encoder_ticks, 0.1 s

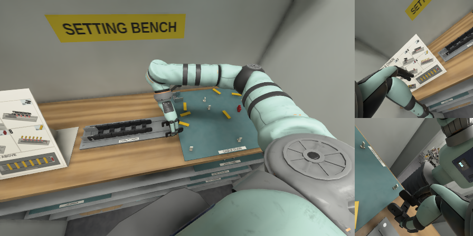R joints 70 54 -66 99 161 -127 -65, 377 -181 105, -1 -1 -100, -99 16 1, 51, tips 13 9 105, 18 72 105, 4 72 105. L joints -19 90 50 142 114 -97 78, 323 340 264, -1 1 -100, -100 -1 1, 81, tips 13 10 103, 18 -89 104, 3 -90 105. Torso joints 280. Base. Head -29 47. Camera 107 -38 541, 53 -33 -78, -48 -87 4
2848,2662,1302,3172,3875,607,1309,51,13,9,105,18,72,105,4,72,105,1834,3072,2612,3662,3343,944,2939,81,13,10,103,18,-89,104,3,-90,105,280,0,0,2048,1718,2583

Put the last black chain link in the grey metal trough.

2898,2562,1289,2984,3876,591,1298,36,15,40,98,18,51,102,4,60,103,1834,3071,2612,3662,3343,945,2938,81,13,10,103,18,-89,104,3,-90,105,280,0,0,2048,1719,2583
